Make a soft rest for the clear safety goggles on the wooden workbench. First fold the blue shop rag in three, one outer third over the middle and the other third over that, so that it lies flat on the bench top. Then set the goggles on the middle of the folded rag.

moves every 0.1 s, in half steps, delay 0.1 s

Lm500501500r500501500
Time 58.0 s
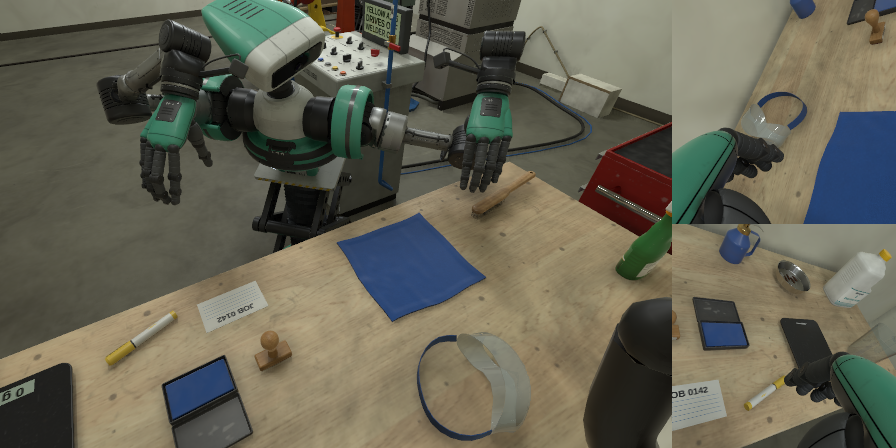C542 R434593385500600500473500404096t515488623i521606624m504606625r487607622l472604602e379586452 L563600401500600500527500596096t515512623i521394624m504394625r487393622l472396602e586624462

L485518488t500497501i500502501r500502500l500501501
L465544467500502500500t500490503i500505502m500503501r500504500l500502501
R500500500 L449566452t500498500i500501500m500501500l500502501
L443572446502504499500t500487503i500507502m500506500r500503500l500503501
L441572447t500501500i500499500m500501500r500502500l500499500
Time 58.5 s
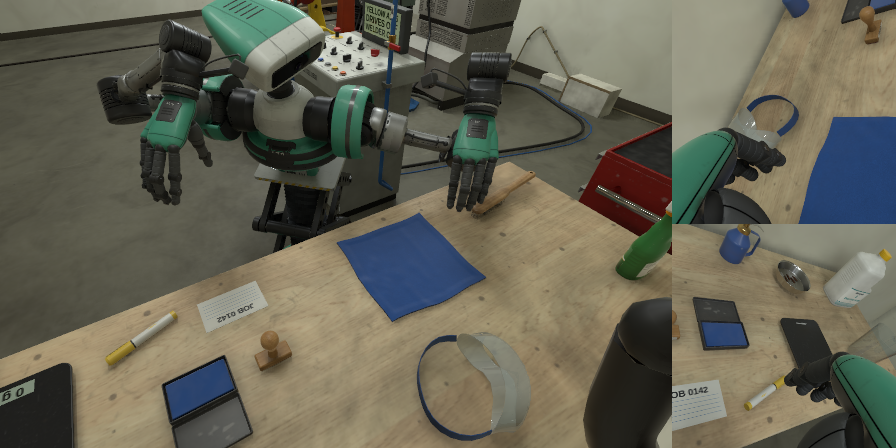C542 R434593385500600500473500404096t515488623i521606624m504606625r487607622l472604602e379586452 L556609394500600500528500596093t515506625i521400626m504396626r488397622l472398603e586627463

L442572449500504500500t500496501i500498500r500503500l500502501
L442572449t500488501i500503500m500502500
L443572446499502503500t500501499i500501500r500502500l500501501
L443572446499502503500t500504498i500502499m500504499r500503500l500499500
L447572448500504500500t500505499i500499500m500501500r500503500l500501501
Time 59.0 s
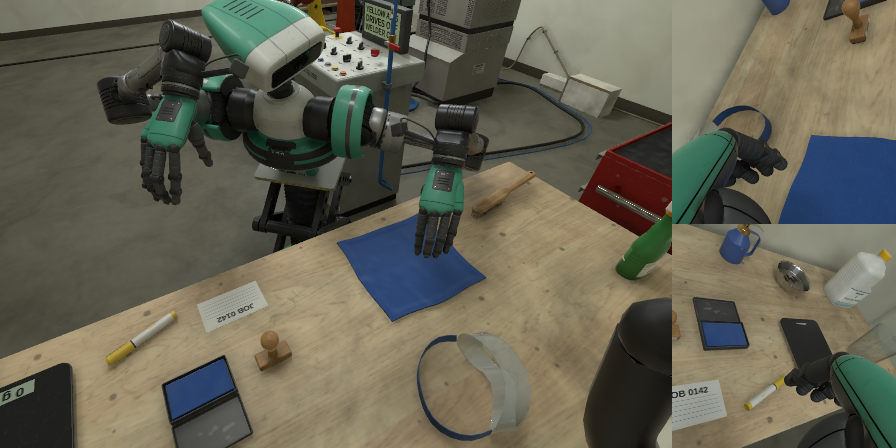C542 R434593385500600500473500404096t515488623i521606624m504606625r487607622l472604602e379586452 L540629380500600502531498595084t515501625i521403626m504401625r488401622l472399604e586626462

L454572456t500488501i500506501m500504500l501504502
L464570466t500499500i500499500m500501500l500503501
L474564476t500489500i500506500m500504500l500502501
L484556486498500501500t500508499i500497499m500501500
L491540494t500499500i500499500m500502500
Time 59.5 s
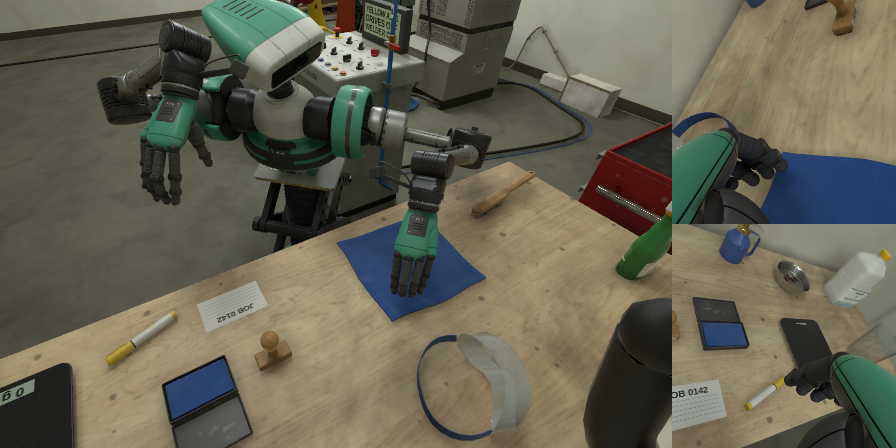C542 R434593385500600500473500404096t515488623i521606624m504606625r487607622l472604602e379586452 L531646372501600502532498595073t515494626i521407626m504405625r488403622l472404606e585623460

Lt500508499i500497499m500499500
Lt500505499
L500498500
hold
L500502500
L500510500
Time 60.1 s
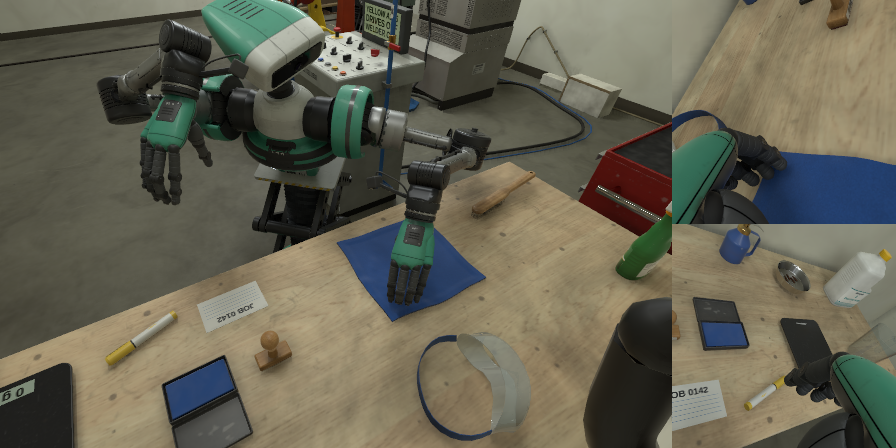C542 R434593385500600500473500404096t515488623i521606624m504606625r487607622l472604602e379586452 L531649372500600502532498595083t515502625i521404625m504404625r488403622l472403606e585624460

L497520499
L497520499
L497516499500502500500
L492508495500504500500
L485504491500508500500
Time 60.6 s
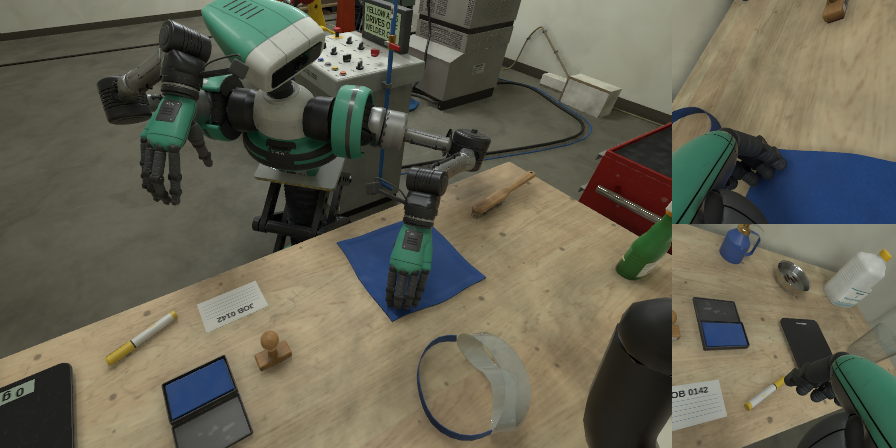C542 R434593385500600500473500404096t515488623i521606624m504606625r487607622l472604602e379586452 L530652371500600501533499595083t515502625i521404625m504404625r488403622l472403606e585625461

L472502485500516500500
L458502479500522500500
L447502476502528499500
L440502476503532501500
L436502481501534502500e480440456
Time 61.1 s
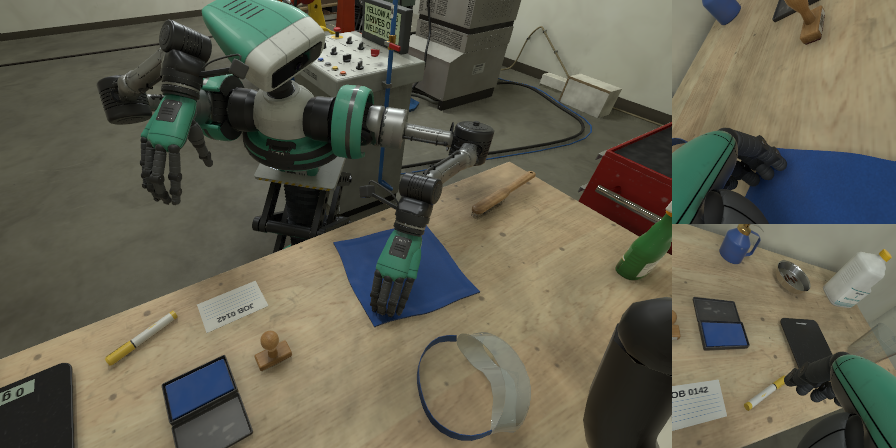C542 R434593385500600500473500404096t515488623i521606624m504606625r487607622l472604602e379586452 L523652367501600501546499589083t515503624i521404625m504405625r488403622l472403606e584616455

L435502486500534500500
L436502495500534500500i501500500
L439502500500534500500m500498501
L441502504501532502500
L441504508501532502500
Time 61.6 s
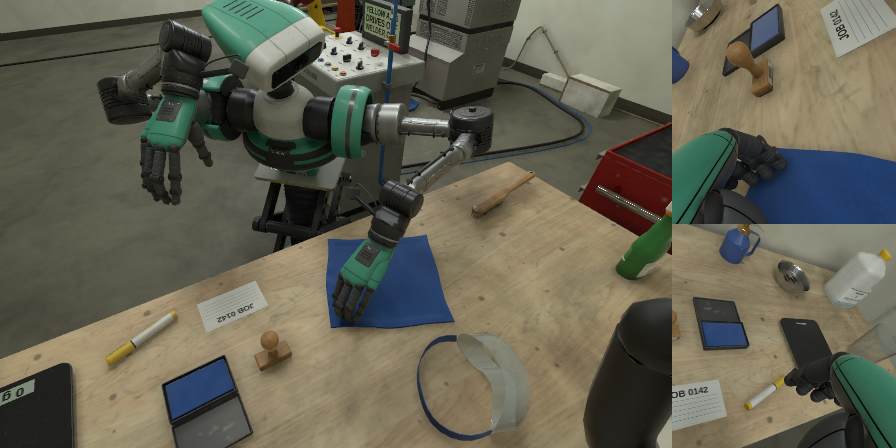C542 R434593385500600500473500404096t515488623i521606624m504606625r487607622l472604602e379586452 L505652365501600501572499570083t515502624i521404625m504404625r488403622l472403606e577601444

L446504512500534500500
L451504516502534499500
L456504520502530499500
L462504522503526501500m501498500
L471504518502520499500
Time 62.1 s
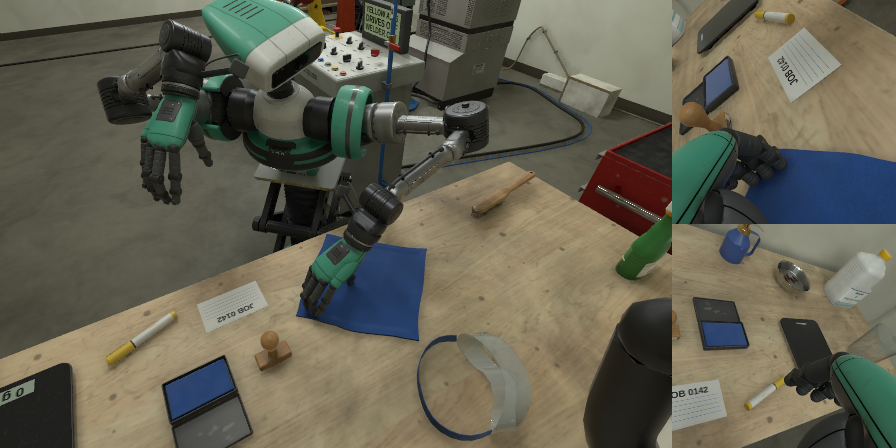C542 R434593385500600500473500404096t515488623i521606624m504606625r487607622l472604602e379586452 L493652368501600500588499548083t515502624i521404625m503404626r488403622l472403606e572597438

L482504513502516499500
L491504508m501499500
hold
hold
R503504498 L504502500502500499500i499500500m501500500r500501500l500501500
R527526486500496500500i500498501r500495500l500497502e509494499 L519494486502492499500r500505500l500504502
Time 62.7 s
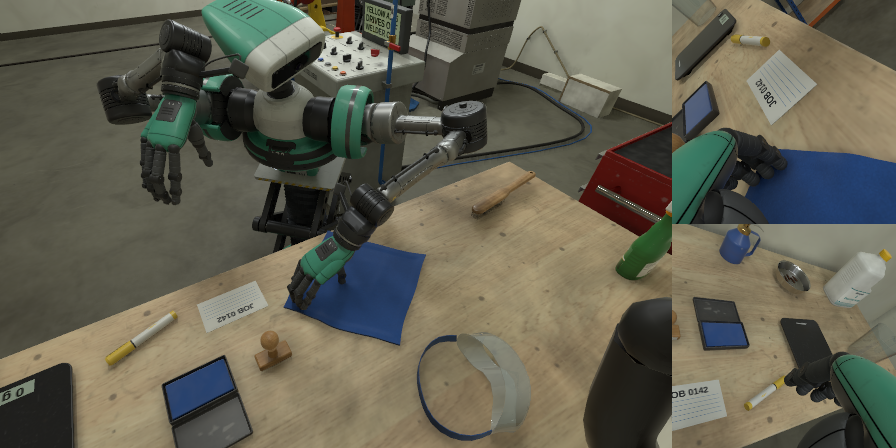C542 R434593385500600500473500404096t515488623i521606624m504606625r487607622l472604602e379586452 L490653370501600500592499540084t515502624i521404625m504403625r488403622l472403606e571597437

R551552473498492501500t500509502i500495501m500497500r500494500l500496502e523502488 L539486468500484500500t501483501i499509501m500505500r500506500
R569568464497490499500t500502501i500498501m500498500r500499500l500499501e532512480 L551478457499478503500t502466499i500518501m499510500r500504500
R574574461497490499500t500505501i500495500m500493500r500496500l500497502e538524474 L552478456498476504500t502462496i500520500m499511499r500502500l500501500
R572572460496492500500t500505500i500494500m500489500r500495500l500494503e546526471 L552476456497478502500t499509499i501496499m500501500r500502500
R570572461496492500500t500508500i500493500m500488500r500489500e549534472 L551476457498478501500t499516500i500498499m500506500r500509500l500505501
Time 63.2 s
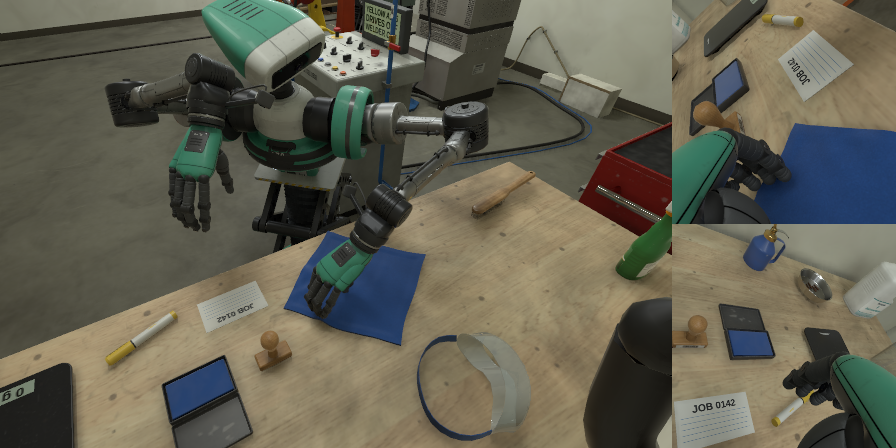C542 R446606378500600499479499402095t515493624i521601625m504603625r487602622l472601604e385588448 L498649363499600500585501552041t516473624i521420626m504412625r488409621l472408608e572598439

R574572463497490499500t500511500i500490500m500488500r500488500l501492503e552532474 L551480457498478501500r500508500
R575574462497490499500t500511500i500493500m500494500r500488500l501491503e556532477 L549480458498478501500t500500499i500502499m500502500r500501500l500506501
R575570462496490500500t500511500i500490500m500495500r500495500l500491502e556522484 L547478459497478502500t500497500i500504500m500504500r500503500l500506500
R573574462496490500500t500505500i500494500m500493500r500494500l500493501e561514488 L547482461497478502500t500496500i500503500m500501500r500507500l500508500
R568568462496492500500t500507500i500490500m500490500r500495500l500495500e563516491 L542486462497480502500t501483498i500510500m500506500
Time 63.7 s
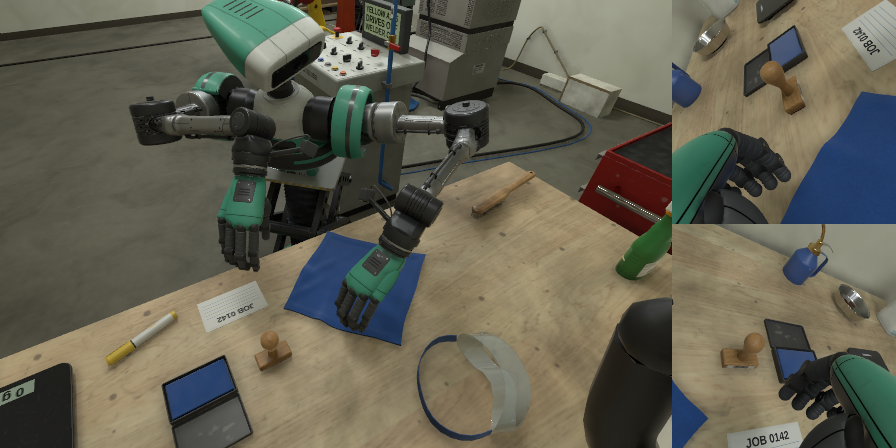C542 R466626367499600497488497401062t515510625i521586625m504587625r488586622l473586609e402596441 L512644350497600498572504569052t515486624i521419625m504418625r488417622l472417609e573598440

R566564466496492498500i500495500m500494500r500495500l500496500e565526490 L537492465498484501500t500497500i500504500m500504500r500502500
R553570476497492499500t500503500i500495500m500495500r500495500l500496500e549540491 L528516478500488500500t499500500i500503500m500505500r500503500l500502500
R538568481t500503500i500495500m500495500r500495500l500496500 L520524483498490501500t499503501m499500500
R520564490497498499500t500503500m500496500r500495500l500496500 L512532493t500495500i500503500m499500500
R508550495t500501500i500499500m500499500 L505526497t500500501i500501500m500501500
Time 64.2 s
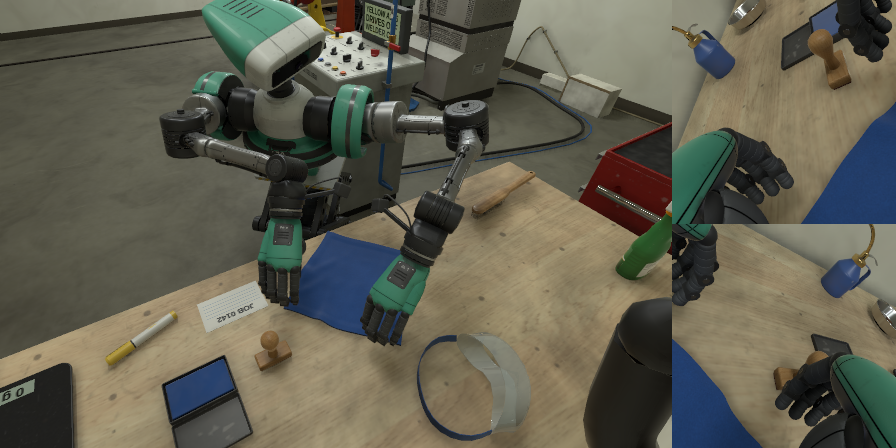C542 R479643360499600495494495400046t515515625i521576626m504576625r488577622l473579609e414603439 L520646343496600496563505577041t515480624i521425625m504422625r488424622l472422609e573598439

R502528499t500510498i500494499m500497499r500499500 L500516500t500502500i500499500m501503500
R501510502t500502500i500499500m500499500 Lt500504500
Rt500505500i500497500m500498500 Li500499500
Rt500497500i500503500m500501500
Rt500498500i500502500m500501500
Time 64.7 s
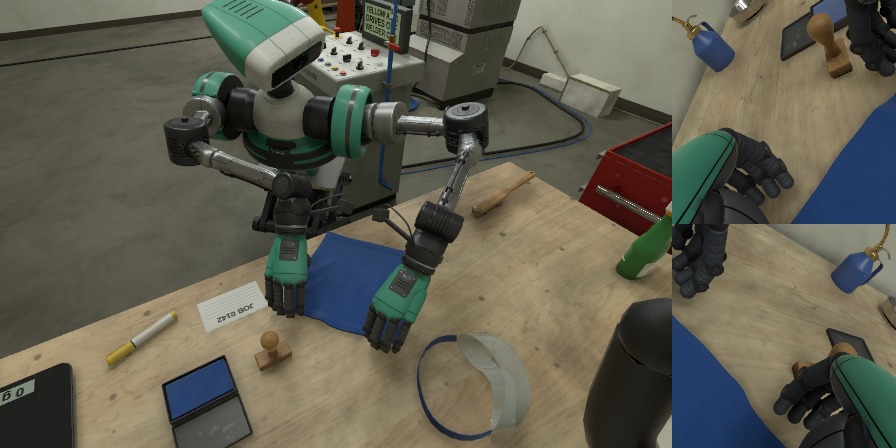C542 R480649360500600494494494400037t515521624i521572625m504573625r488575622l473577609e413605439 L520649343496600496563506577041t515481624i521425625m504425625r488425622l472422609e573598439

R502506499500498500500 L504506502500498500500
R507516496500496500500 L508516505500496500500
R508522497500496500500 L508524505500496500500
R504518500 L504520502
R501512502t500501500i500499500m500499500r500495500l500495500 L502512503t500496500i500504500m500504500r500504500l500505500
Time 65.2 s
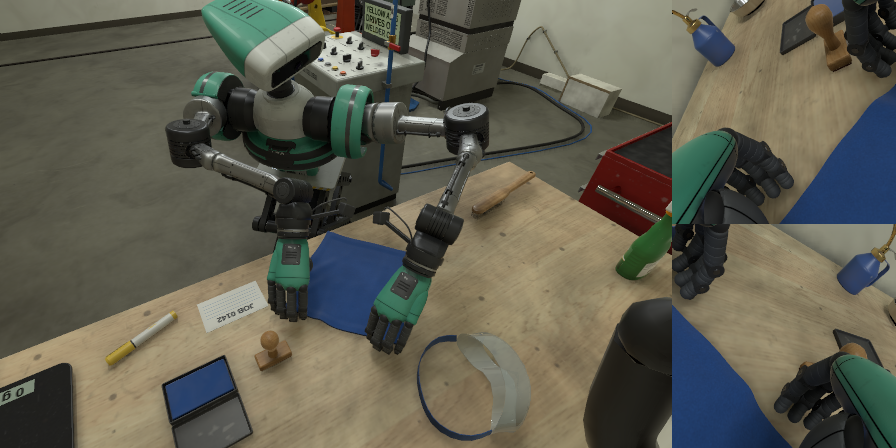C542 R481652359500600494496494400041t515519624i521575625m504574625r488575622l473577609e414607439 L521652344496600496562506579041t515481624i521425625m504425625r488425622l472422609e574600440

R500508507t501505500i500498500r500494500l500494500 L501506506t500495500i500502500m500501500r500505500l500506500
R501508509t500502500m500498500r500498500l500499500 L504506507t500499500m500501500r500502500l501502500
R501508509t500503500i500495500m500495500r500496500l500497500 L506506506t501496500i500505500m500504500r500505500l501505500
R500506507t500507500i500490500m500490500r500495500l500495500 L509506506t501497500i500510500m500511500r500505500l500505500
R501506509t501501500i500499500m499500500r500497500l500496500 L508504509t501497500i500505500r500505500
